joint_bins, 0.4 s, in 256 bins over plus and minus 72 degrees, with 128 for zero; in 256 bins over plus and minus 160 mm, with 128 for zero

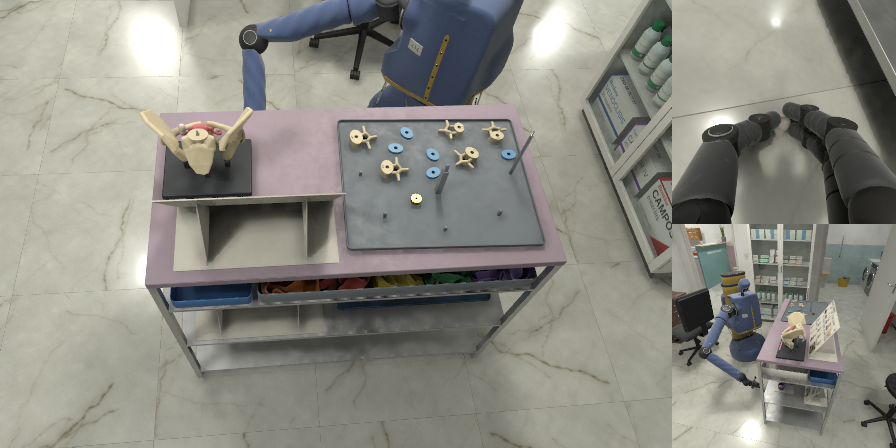R joints 66 48 -108 84 -33 22 100, 699 -214 38, -6 64 -77, 90 36 23, 5, tips 0 -16 176, 15 7 177, -15 16 179. Torso joints 163. Base. Camera 1729 606 2159, -44 -25 -86, -59 81 6

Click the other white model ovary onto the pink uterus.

116 127 136 112 139 162 122 0 128 128 128 128 128 128 128 128 128 128 128 128 128
